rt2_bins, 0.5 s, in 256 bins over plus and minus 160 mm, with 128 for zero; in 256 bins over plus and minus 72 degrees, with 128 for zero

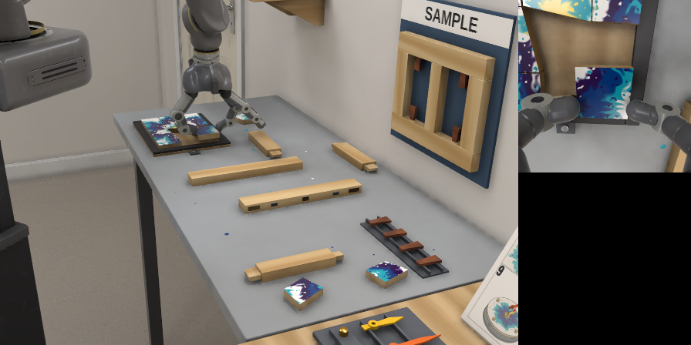R 587 -13 854, 8 8 -99, 78 -63 1, 44, tips 0 -36 159, 30 125 157, 0 31 161, -30 126 155. Base. Camera -577 -792 1355, 80 44 -40, 48 -88 0

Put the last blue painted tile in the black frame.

0 128 126 123 128 128 128 206 128 128 128 128 128 128 128 128 128 128 128 128 128 128 128
